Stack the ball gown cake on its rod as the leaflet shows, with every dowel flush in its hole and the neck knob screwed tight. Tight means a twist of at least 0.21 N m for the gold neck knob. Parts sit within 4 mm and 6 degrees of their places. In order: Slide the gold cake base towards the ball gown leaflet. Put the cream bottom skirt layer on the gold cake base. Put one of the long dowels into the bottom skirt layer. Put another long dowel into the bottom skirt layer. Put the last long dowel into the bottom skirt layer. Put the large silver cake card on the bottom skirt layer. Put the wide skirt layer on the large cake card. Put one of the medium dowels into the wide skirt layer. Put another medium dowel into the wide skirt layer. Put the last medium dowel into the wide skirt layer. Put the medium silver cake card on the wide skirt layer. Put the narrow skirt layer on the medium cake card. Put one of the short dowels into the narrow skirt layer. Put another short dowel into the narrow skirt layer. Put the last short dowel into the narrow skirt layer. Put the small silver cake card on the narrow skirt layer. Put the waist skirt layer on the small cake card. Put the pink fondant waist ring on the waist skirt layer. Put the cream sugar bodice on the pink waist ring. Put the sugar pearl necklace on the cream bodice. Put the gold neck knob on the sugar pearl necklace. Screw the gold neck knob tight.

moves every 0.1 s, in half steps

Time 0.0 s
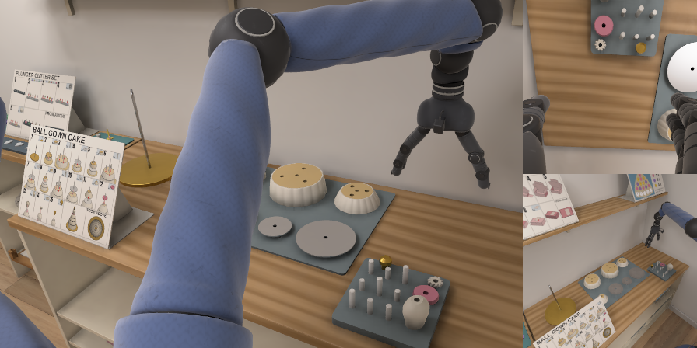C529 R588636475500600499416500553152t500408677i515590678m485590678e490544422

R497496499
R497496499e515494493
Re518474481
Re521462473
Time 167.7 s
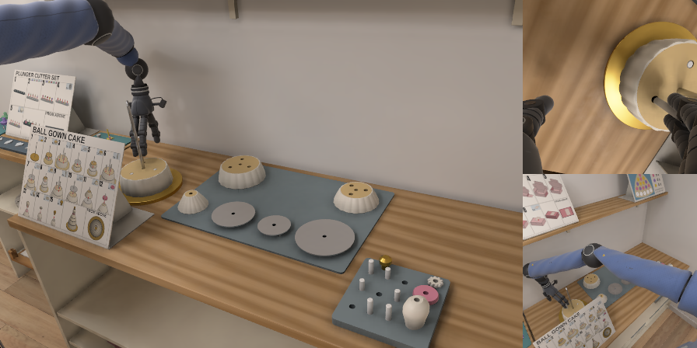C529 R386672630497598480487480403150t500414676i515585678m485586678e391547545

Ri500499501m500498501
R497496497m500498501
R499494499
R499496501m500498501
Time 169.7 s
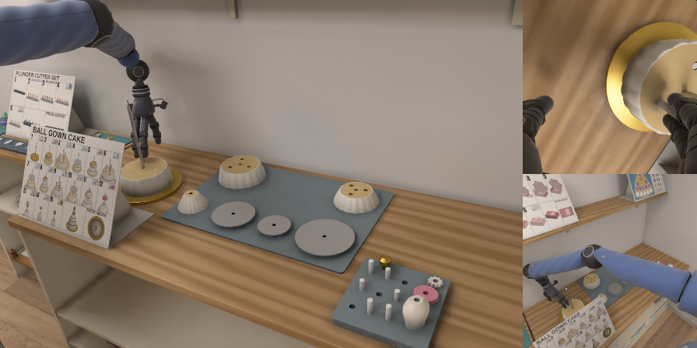C529 R387674631497598481487480403149t500414676i515586678m485585678e390548545

Ri500499500
hold
R497500497
R497508497
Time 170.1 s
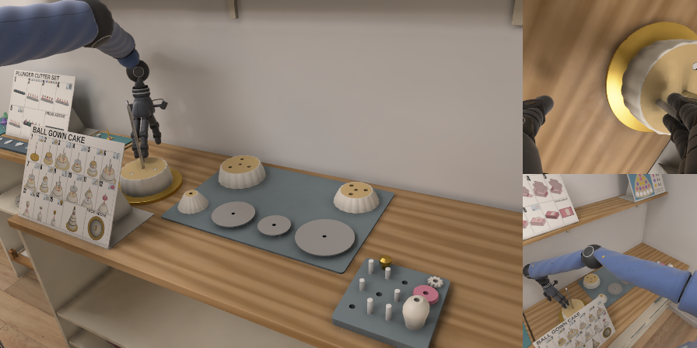C529 R387674631497598481487480403149t500414676i515585678m485585678e390548545

R497514497
R497514497
R497510497
R496504493m500501500
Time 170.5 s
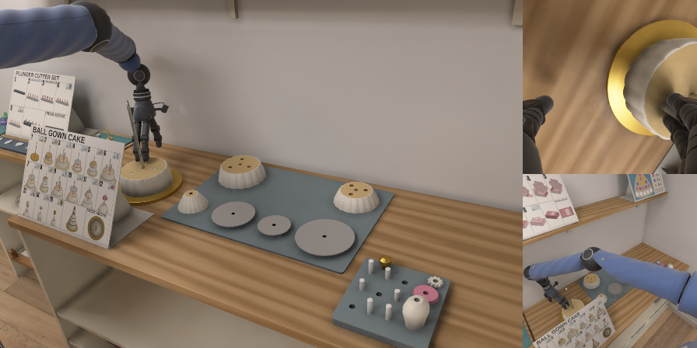C529 R387678631497598481487480403149t500414676i515585678m485585678e389551545

R496498490
R497496489i500500501
R496498487
R495498489
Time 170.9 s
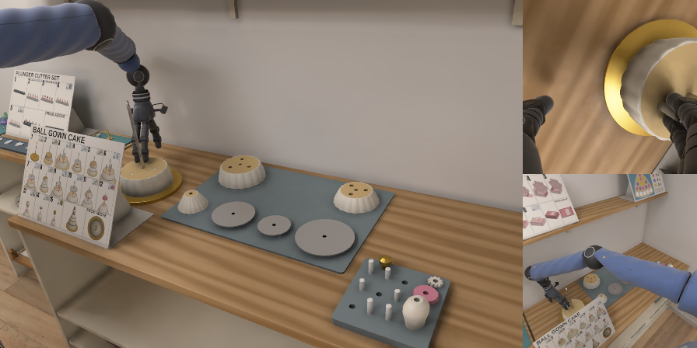C529 R386678629497598481487480403149t500413676i515585679m485585678e392550544

R496498493
hold
R496498496i500501499
hold
hold
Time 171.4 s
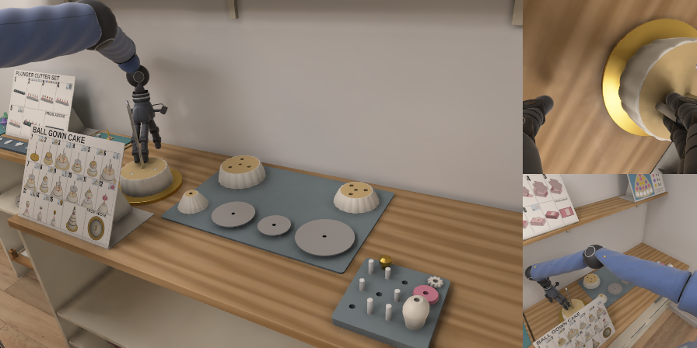C529 R386678629497598480487480403149t500413676i515584679m485585678e392550544

R497496494
R496496490
R496498490
R496498490
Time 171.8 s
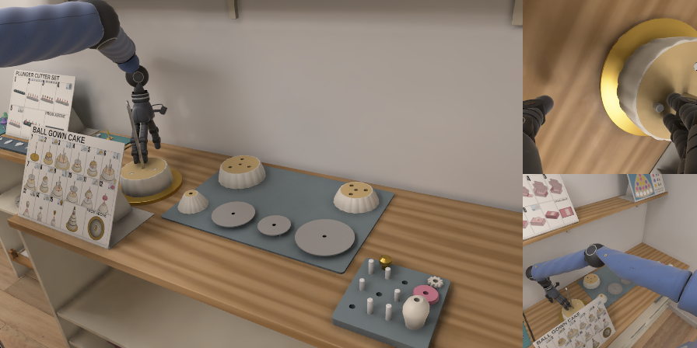C529 R386678628497598481487480403150t500413676i515585678m485586678e395549543

Rm500499500
R499496496
hold
hold
R498482507t500496500i500504500m500505500
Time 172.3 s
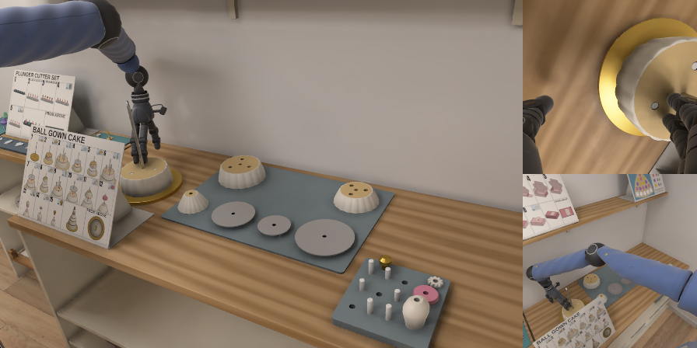C529 R386677627497598481487480403149t500414676i515585678m485585678e396549543

R498464516500502500500t500494500i500505500m500506500
R498456516503510503500i500504500
R496462507504520504500e511482497
R496464499506528509500e537474486
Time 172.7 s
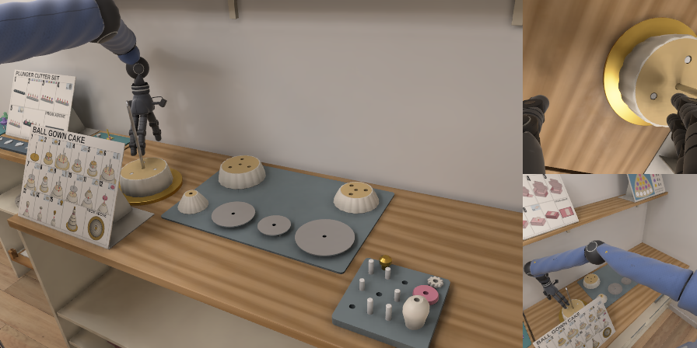C529 R386671630495598482482481403152t500408676i515591678m485591678e397545542

R492460494507532510500
R490460487508536509500
R488460481510536510500
R483460474511536509500
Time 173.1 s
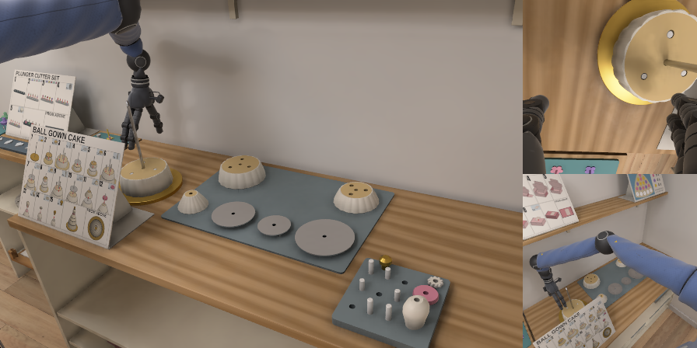C529 R384663629487599489460485410152t500407676i515591678m485591678e414540534

R481458469511536509500
R478454466511536509500
R478452463510536507500
R479448461510536507500
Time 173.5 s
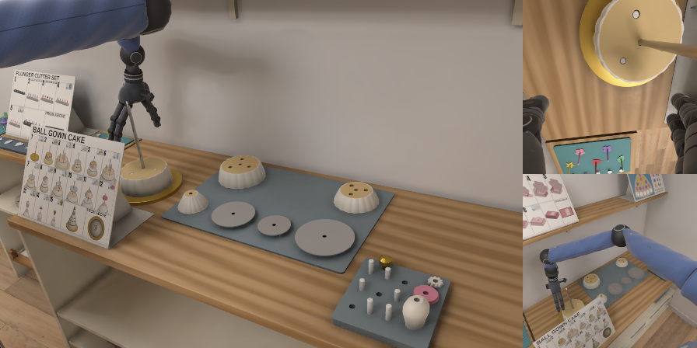C529 R380653622481598504435490425152t500407676i515591678m485591678e433539520

R482444464511536506500
R491436470511536506500
R498428475510534504500
R510418482511534503500e543474453
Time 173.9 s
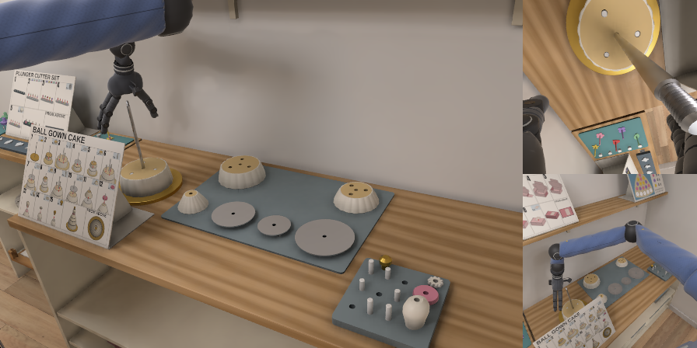C529 R379642616481597516419493442152t500407676i515591678m485591678e446538507

R519412488513534502500
R523406492511536500500
R521410488511536500500
R516410485511534500500
